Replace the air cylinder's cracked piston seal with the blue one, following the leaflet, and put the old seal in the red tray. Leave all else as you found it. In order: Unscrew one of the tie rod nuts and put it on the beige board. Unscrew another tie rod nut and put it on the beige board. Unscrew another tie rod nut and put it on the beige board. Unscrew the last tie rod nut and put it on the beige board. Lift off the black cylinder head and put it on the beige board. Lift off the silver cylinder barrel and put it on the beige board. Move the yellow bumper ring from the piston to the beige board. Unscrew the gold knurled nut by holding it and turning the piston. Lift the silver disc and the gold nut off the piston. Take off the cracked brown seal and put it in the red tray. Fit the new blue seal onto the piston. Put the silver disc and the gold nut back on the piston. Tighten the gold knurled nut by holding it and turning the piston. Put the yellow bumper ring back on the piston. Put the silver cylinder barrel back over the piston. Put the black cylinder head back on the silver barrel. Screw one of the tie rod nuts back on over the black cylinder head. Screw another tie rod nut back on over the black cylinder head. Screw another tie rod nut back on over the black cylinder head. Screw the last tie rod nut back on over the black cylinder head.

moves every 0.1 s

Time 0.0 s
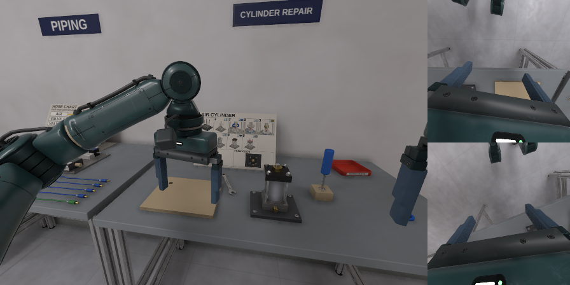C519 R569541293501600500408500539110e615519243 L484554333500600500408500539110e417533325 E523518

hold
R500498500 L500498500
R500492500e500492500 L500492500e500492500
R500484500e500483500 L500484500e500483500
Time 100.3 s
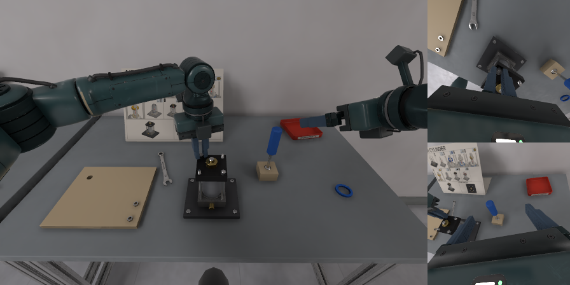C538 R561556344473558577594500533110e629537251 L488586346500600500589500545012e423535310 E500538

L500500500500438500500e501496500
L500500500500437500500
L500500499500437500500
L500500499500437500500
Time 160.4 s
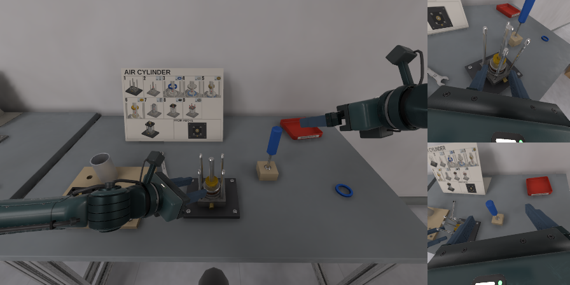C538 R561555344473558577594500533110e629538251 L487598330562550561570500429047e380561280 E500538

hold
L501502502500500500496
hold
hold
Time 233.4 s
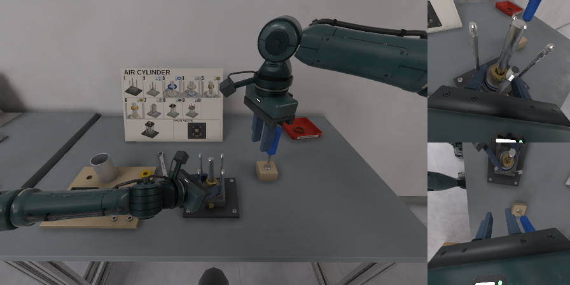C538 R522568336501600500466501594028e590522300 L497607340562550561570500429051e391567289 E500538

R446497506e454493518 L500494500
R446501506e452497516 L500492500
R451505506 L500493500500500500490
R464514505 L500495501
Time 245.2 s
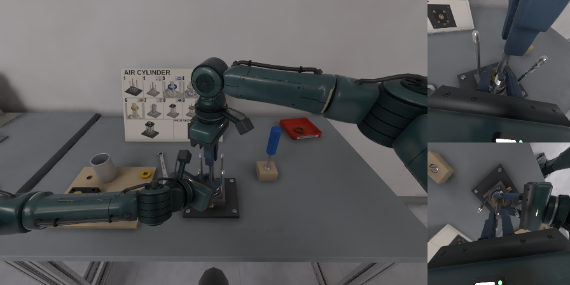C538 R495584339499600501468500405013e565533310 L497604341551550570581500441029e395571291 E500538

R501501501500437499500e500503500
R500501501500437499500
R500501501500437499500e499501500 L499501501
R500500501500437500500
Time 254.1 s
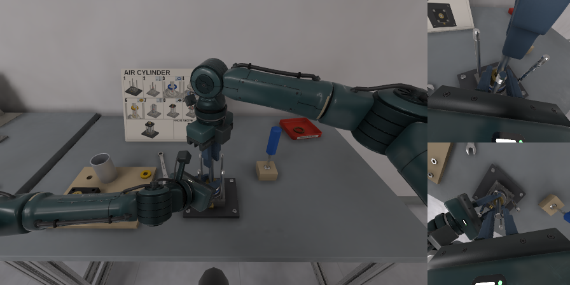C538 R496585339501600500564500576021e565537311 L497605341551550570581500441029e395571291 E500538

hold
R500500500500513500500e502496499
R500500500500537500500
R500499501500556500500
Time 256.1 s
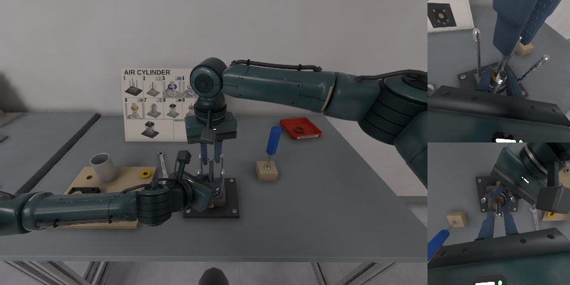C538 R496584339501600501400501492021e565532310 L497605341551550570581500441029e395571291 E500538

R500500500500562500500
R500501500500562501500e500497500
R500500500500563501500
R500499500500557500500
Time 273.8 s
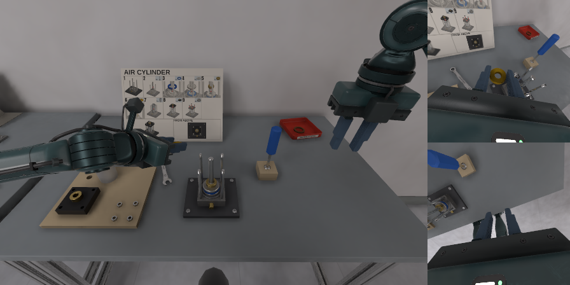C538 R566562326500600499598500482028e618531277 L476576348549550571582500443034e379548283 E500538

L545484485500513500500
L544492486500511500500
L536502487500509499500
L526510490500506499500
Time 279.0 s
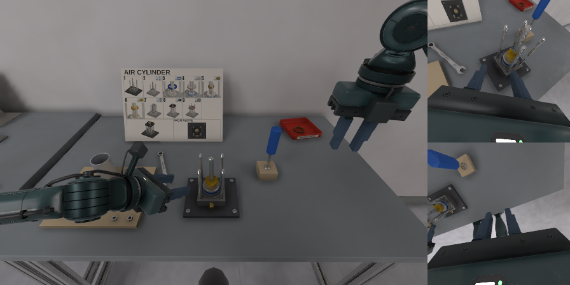C538 R566562326500600499598500482028e618531277 L472595331550561561577500436056e375555275 E500538

L443488522482484514500
L441488526481483513505
L442490526480483512500
L443492526479482511504
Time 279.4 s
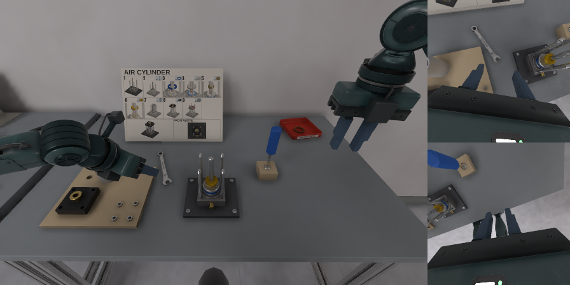C538 R566562326500600499598500482028e618531277 L448591341524584550590500457066e372543273 E500538

L445495524478483509500
L446496524478483508505
L445499523478483506500
L445502521478483505503
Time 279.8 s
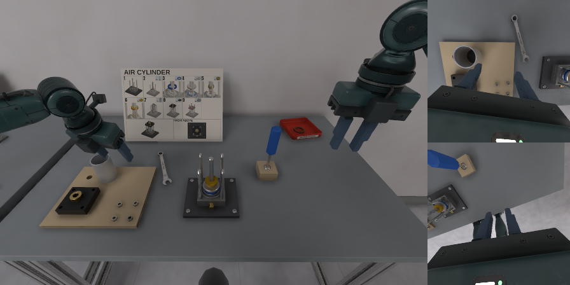C538 R566562326500600500598500482028e618531277 L426590351506597524598499480075e375539278 E500538

L450504519480484504500
L458504517482487503500e517495521
L470504512487490502500
L481503508492494501500
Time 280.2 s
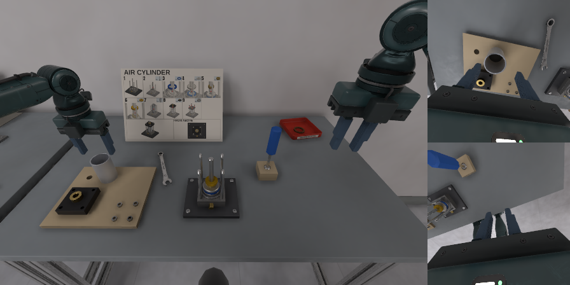C538 R566562326500600499598500482028e618531277 L410592357501600502600499497075e381538286 E500538

L490502504497497501500
L496501503499499501504
hold
L500500500500500500497
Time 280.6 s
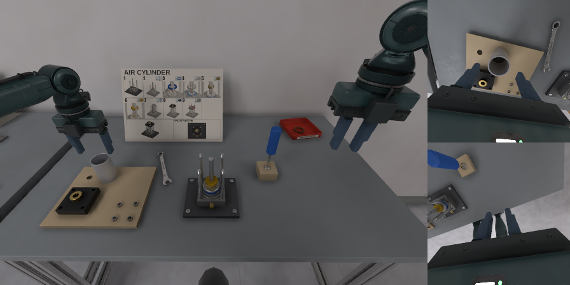C538 R566562326500600499598500482028e618531277 L409592358500600499600500499079e383538288 E500538

L500500500
hold
hold
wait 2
L500509498
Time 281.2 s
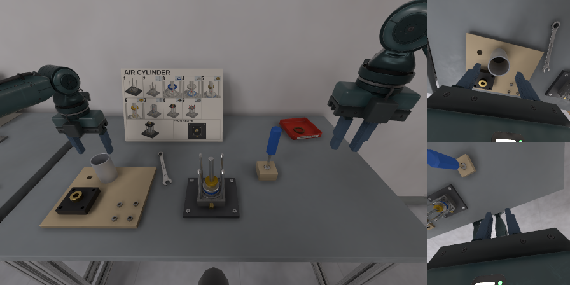C538 R566562326500600499598500482028e618531277 L409592358500600499600500499076e383538288 E500538

L501518497
L500524498
L499524500
L499520500
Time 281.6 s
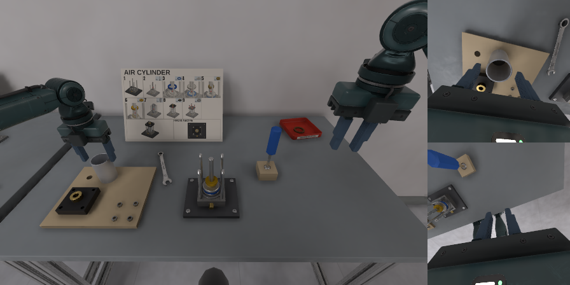C538 R566562326500600499598500482028e618531277 L409601358500600499600500499076e383542287 E500538

L500515500
L501508500
L501503501
hold
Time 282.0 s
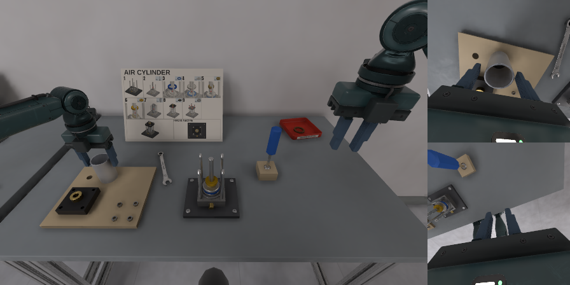C538 R566562326500600499598500482028e618531277 L409605358500600499600500499076e383543288 E500538

hold
L500500500500500500460
L500500500500500500460
L500500500500500500460
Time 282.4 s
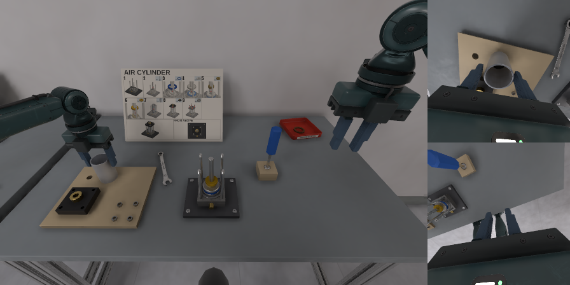C538 R566562326500600499598500482028e618531277 L409605358500600499600500499062e383544288 E500538

L500500500500500500460
L500500500500500500490
L500500500500500500490
L500500500500500500490
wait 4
L500487499
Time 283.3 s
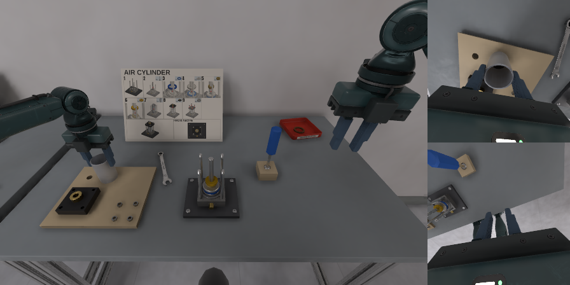C538 R566562326500600499598500482028e618531277 L409605358500600499600500499055e383544288 E500538

L501473499
L503458499e500482500
L506452498e501479500
L519453494e503481502
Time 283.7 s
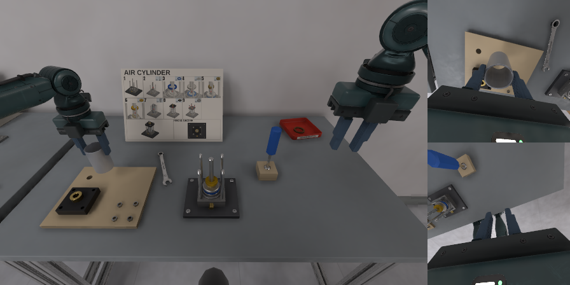C538 R566562326500600499598500482028e618531277 L410590357500600500600500499055e383537287 E500538

L534459490e507484506
L546467488e509486507
L551475488e513488511
L554477487500500500500e516488513
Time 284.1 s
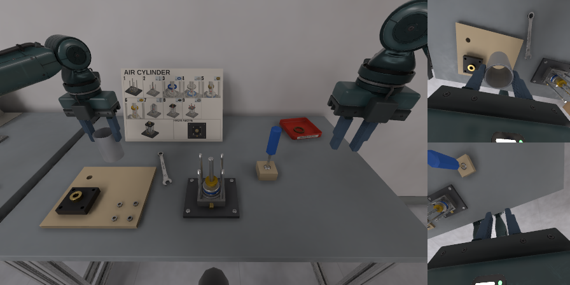C538 R566562326500600499598500482028e618531277 L427576353500600500600500499055e386531290 E500538

L553478486e519489515
L552477486e521488515
L551478487e524486515
L552479488
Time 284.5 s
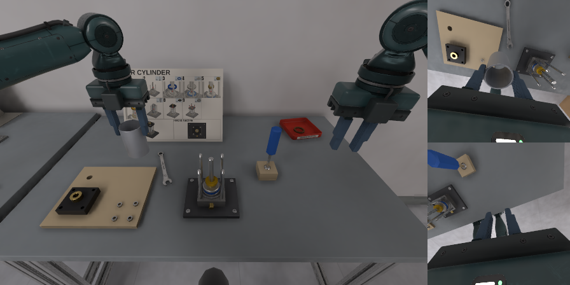C538 R566562326500600499598500482028e618531277 L449566347500600500600500499055e395526296 E500538

L554483489
L556487490
L556492491e539490517
L556496492e540491515
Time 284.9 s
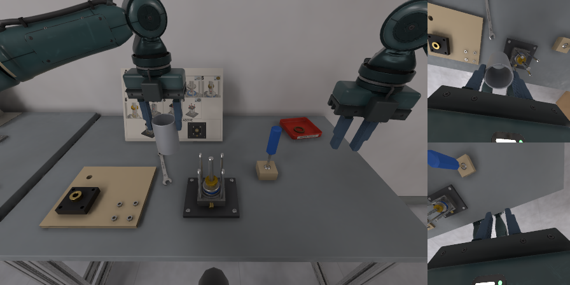C538 R566562326500600499598500482028e618531277 L472561342500600500600500499055e409522303 E500538

L557499492e542493513
L551500494e539496510
L542501496e534497507
L525504498
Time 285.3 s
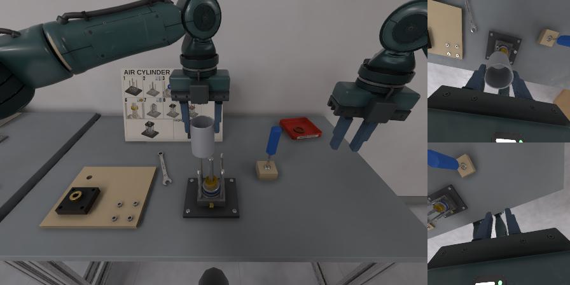C538 R566562326500600499598500482028e617531277 L493561340500600500600500499055e426519308 E500538

L512508499
L503507500
hold
hold
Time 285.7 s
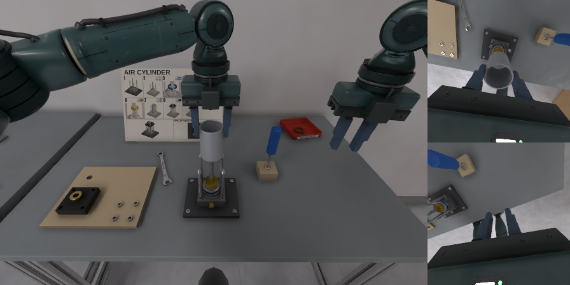C538 R566562326500600499598500482028e618531277 L496563339500600500600500499055e428521308 E500538

hold
L500500500
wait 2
L499508499
L499517499
L500529499
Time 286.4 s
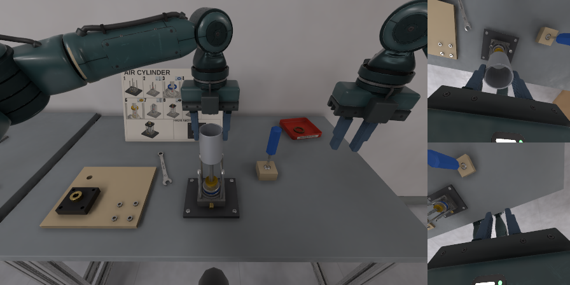C538 R566562326500600499598500482028e618531277 L496567339500600500600500499055e428522309 E500538

L501538499
L500544500e496520503
L500543501e496519502
L499534501e499515502
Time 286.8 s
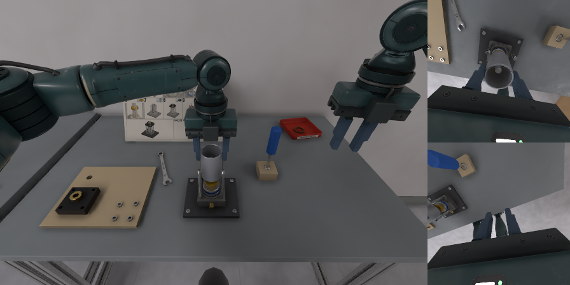C538 R566562326500600499598500482028e618531277 L496584339500600500600500499055e426530310 E500538

L498524500
L499517499
L500516499
L500516500
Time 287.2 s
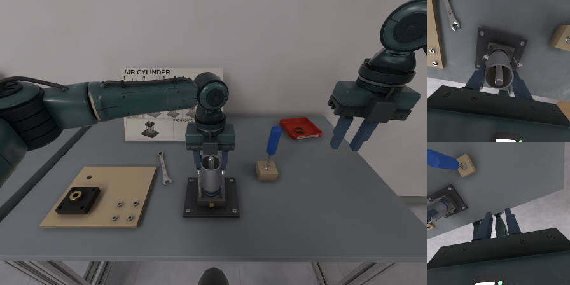C538 R566562326500600499598500482028e618531277 L496592339500600500600500499055e426535311 E500538

L500515501
L500513501
L500511500
L500506500
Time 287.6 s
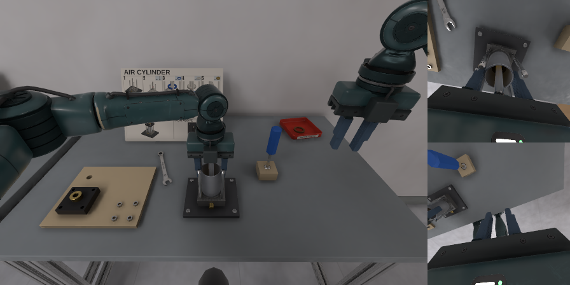C538 R566562326500600499598500482028e618531277 L495598339500600500600500499055e426538311 E500538

hold
hold
L500501500500500500521
hold
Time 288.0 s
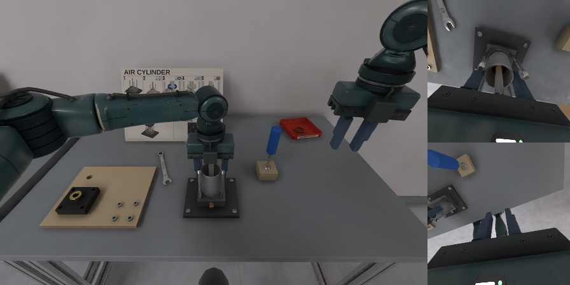C538 R566562326500600499598500482028e618531277 L495598339500600500600500499063e426538311 E500538

L500501500
hold
hold
hold
L500493500
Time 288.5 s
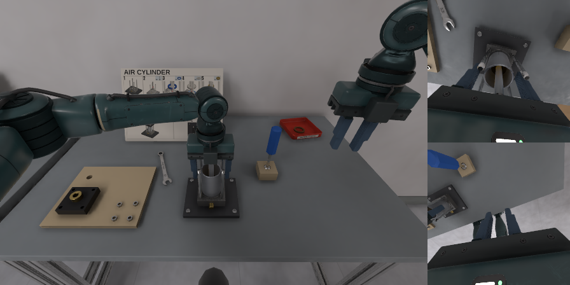C538 R566562326500600499598500482028e618531277 L495599339500600500600500499076e426538311 E500538

L500481500
L500468500
L500458501e501476498
L494459500
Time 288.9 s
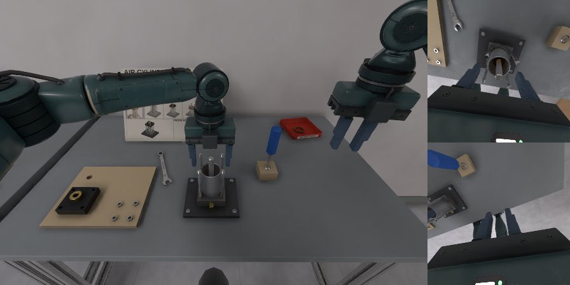C538 R566562326500600499598500482028e618531277 L495584340500600500600500499076e426532310 E500538

L484468498
L469482496
L455493494
L446501492e452501483
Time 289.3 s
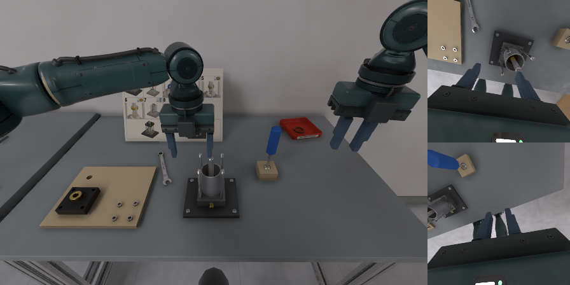C538 R566562326499600499598500482028e618531277 L481578338500600500600500499076e415528307 E500538

L442504493e450502478
L441507494500500500503e452504475
L443511496
L445516496499500501504
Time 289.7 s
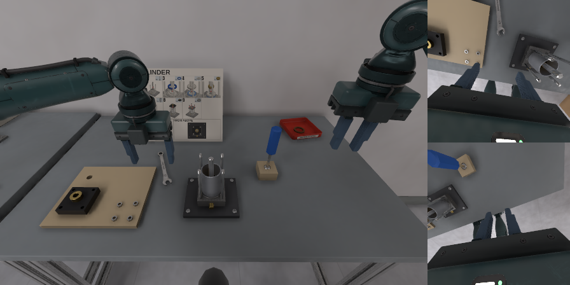C538 R566562326499600500598500482028e618531277 L457581336501600500600499499083e395530297 E500538

L446520496
L447522497500500500505
L447521499500500500500
L447520499500500500505e474509470
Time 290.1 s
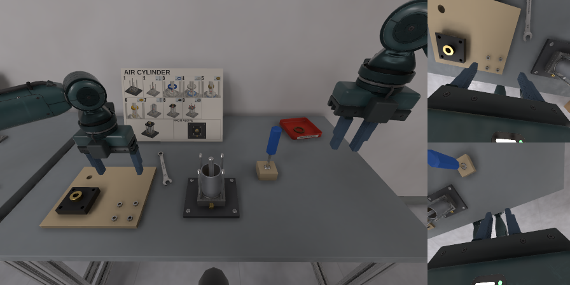C538 R566562326500600499598500482028e618531277 L435590335500600500600500499092e381536285 E500538

L446519499e478506471
L446520498500500501504e479506469
L447521497e482508471
L452519497500500500504e486507475
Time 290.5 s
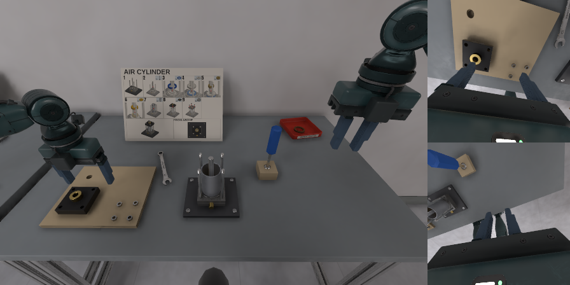C538 R566562326500600499598500482028e618531277 L412598334500600500600500499101e372539272 E500538

L459517496
L468515496
L479510498
L487505500
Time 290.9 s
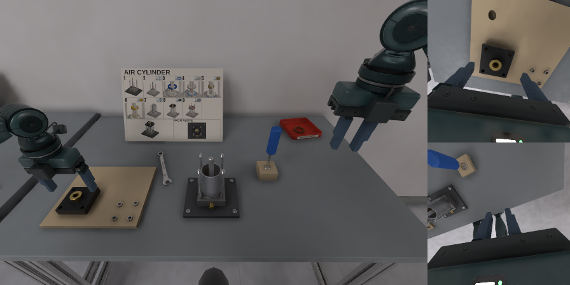C538 R566562326500600499598500482028e618531277 L401604333500600500600500498101e368541265 E500538

L494502501
L498501501
hold
L500500500
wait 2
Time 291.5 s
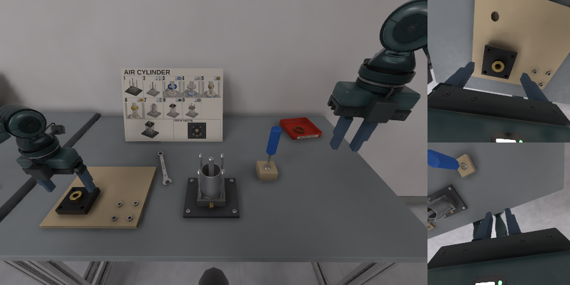C538 R566562326500600499598500482028e618531277 L399604333500600500600500499101e368541265 E500538

L499511499
L499521499
L499527499
L499525501
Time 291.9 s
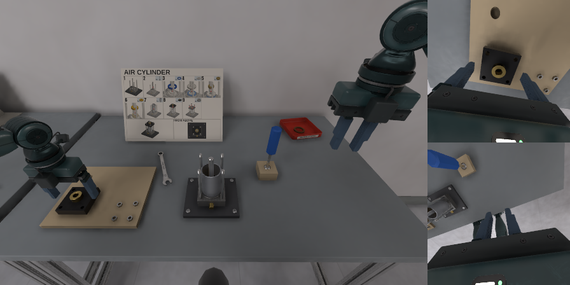C538 R566562326500600499598500482028e618531277 L399613333500600499600500499101e368543265 E500538

L499521501
L500515500
L500509499
L500505500
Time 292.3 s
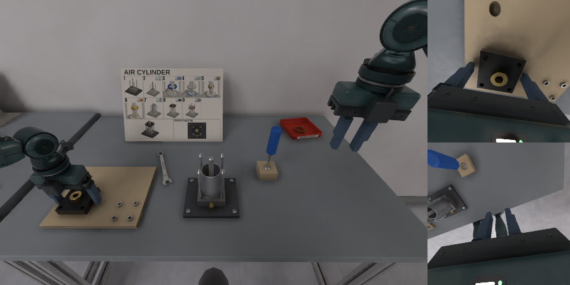C538 R566562326500600499598500482028e618531277 L399618333500600500600500499101e369545266 E500538

hold
hold
L500500500500500500460
L500500500500500500460
L500500500500500500460
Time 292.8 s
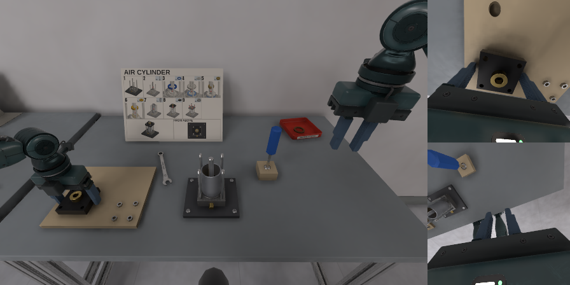C538 R566562326500600499598500482028e618531277 L399619333500600500600500499091e369545266 E500538

L500500500500500500460
L500499500500500500460
L500499500500500500490
L500499500500500500490
L500499500500500500490
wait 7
L500498500
hold
hold
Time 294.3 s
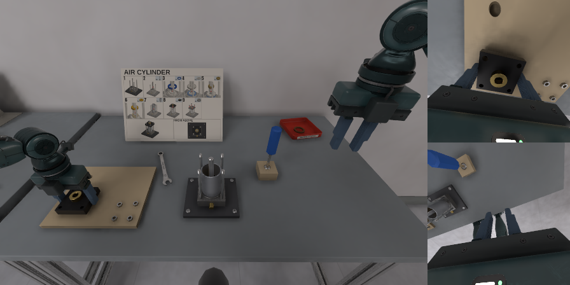C538 R566562326500600499598500482028e618531277 L399619333500600500600500499079e369545266 E500538

L499487500
L501473500
L510460502e500488502
L523455503e503487509
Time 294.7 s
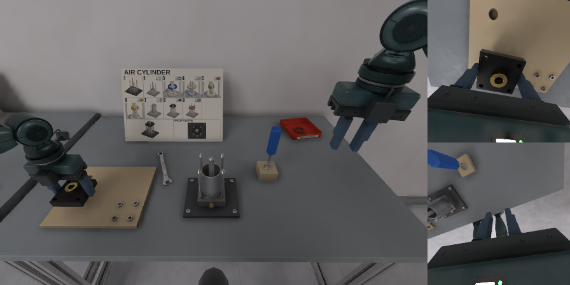C538 R566562326500600499598500482028e618531277 L401607333500600500600500499079e368543266 E500538

L538459504e508488516
L549467502e512489523
L555472502
L556472503
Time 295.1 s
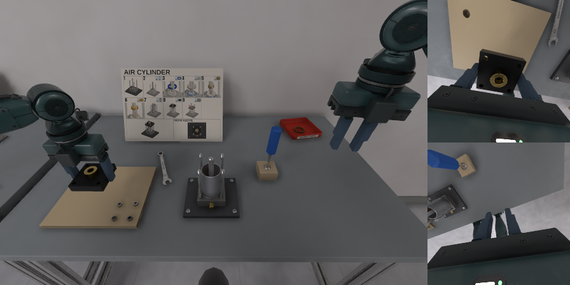C538 R566562326500600499598500482028e618531277 L422593334500600500600500499079e373538274 E500538

L555472504
L554473505
L554474505e529486532
L554476505e532486531
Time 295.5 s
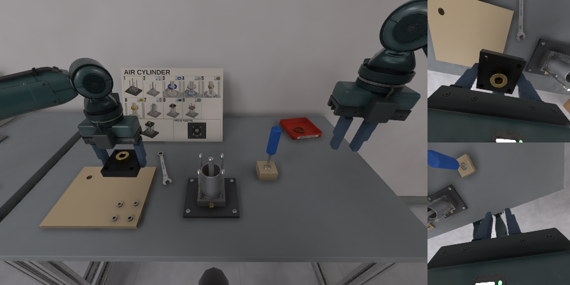C538 R566562326500600499598500482028e618531277 L444583336500600499600500499079e384534288 E500538

L554479504e534487529
L555482504e538487528
L555485504e540490526
L557489504e545491525
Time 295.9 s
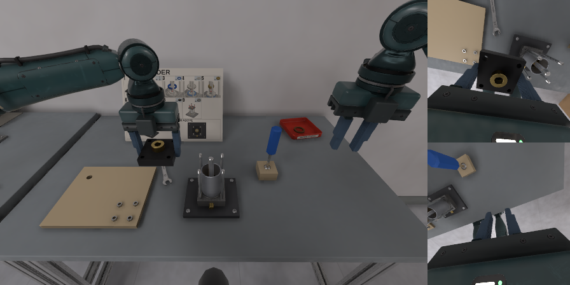C538 R566562326500600499598500482028e618531277 L467576338500600499600500499079e399528300 E500538

L559494503e548493523
L558497503e548495519
L553499503e546497515
L543501504
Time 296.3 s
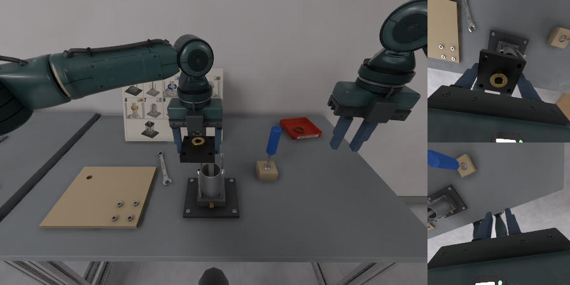C538 R566562326500600499598500482028e617531277 L490575339500600499600500499079e420526308 E500538

L526505503
L511507502
L502506501
L500503500
